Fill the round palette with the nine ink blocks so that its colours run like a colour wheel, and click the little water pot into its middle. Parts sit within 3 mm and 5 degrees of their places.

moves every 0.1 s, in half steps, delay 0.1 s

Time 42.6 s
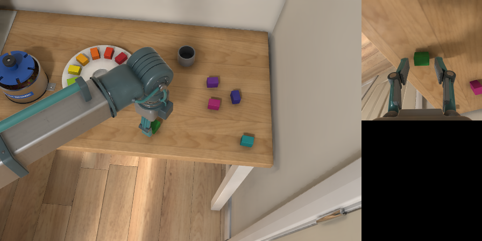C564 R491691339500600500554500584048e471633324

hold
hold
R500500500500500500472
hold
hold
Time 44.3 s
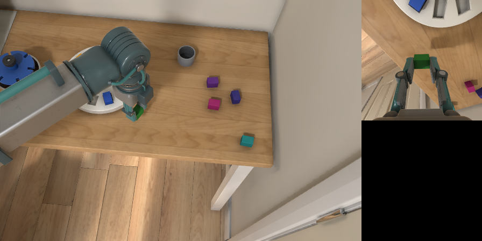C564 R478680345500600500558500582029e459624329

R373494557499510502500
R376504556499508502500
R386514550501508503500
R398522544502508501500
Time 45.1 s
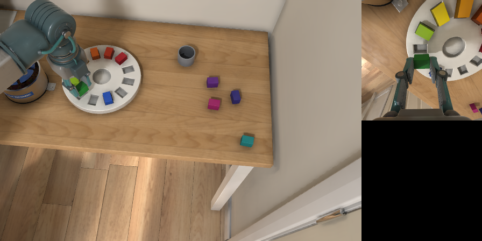C564 R442683361501600500565500576029e426626342

hold
hold
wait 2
R503504499500502500500
R503510499
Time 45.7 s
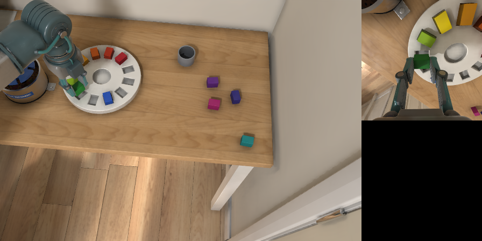C564 R441683361500600500565500576029e425626342

R503514499
R502514501
R502512501
R502512501
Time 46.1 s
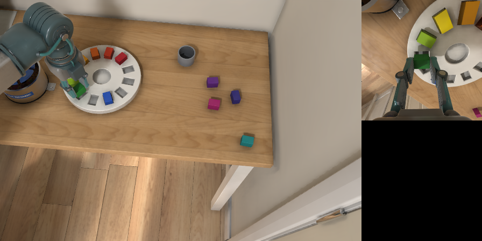C564 R441686361500600500566500575029e426628342

R500512500
R500512500
R500514500
R500514500
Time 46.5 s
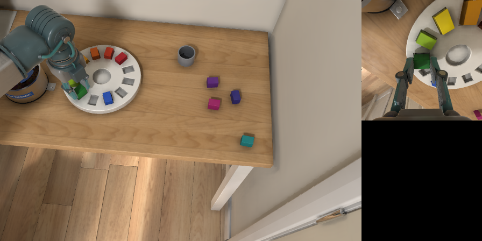C564 R441688361500600500566500575029e426630342

R500514500
R500512500
R501508498
hold
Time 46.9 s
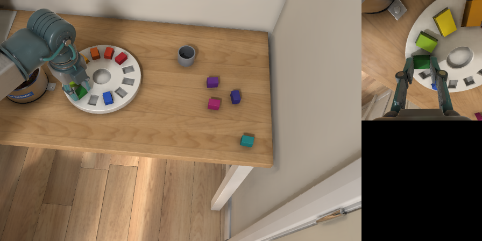C564 R441690361500600500566500575029e426632342

hold
hold
R500502500500500500519
hold
hold
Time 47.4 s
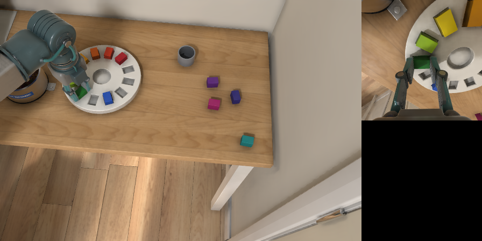C564 R441690361500600500566500575029e426632341

hold
hold
hold
R503490499500502500500
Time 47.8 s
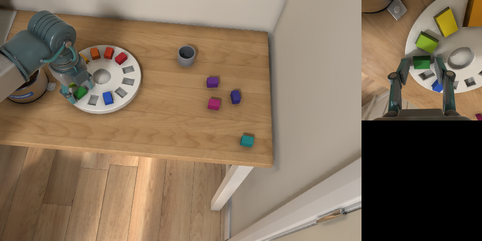C564 R441690361500600500566500575048e426632341

R505472497
R525462493500508500500
R553460485500516500500
R587468477500524500500
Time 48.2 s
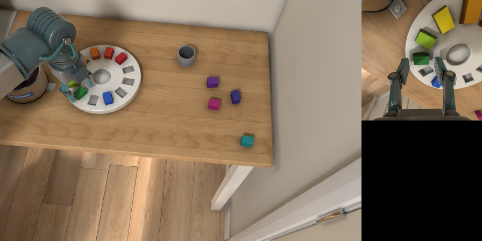C564 R443686361500600500568500574048e429628341

R610476469500530500500
R624482465500534500500
R629488463500536500500
R631490463500536500500
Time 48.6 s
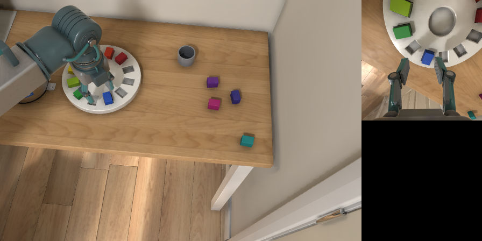C564 R459682356500600500578500563048e442625338

R633492464500536500500
R633494464500536500500
R633496462498536499500
R631498461498536499500
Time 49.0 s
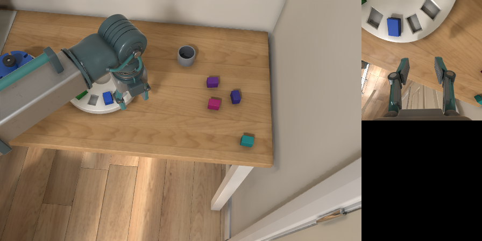C564 R484680349499600500590500543048e467624332

R631500461500536500500
R631502463501536498500
R633502464501536498500
R633504464499536497500
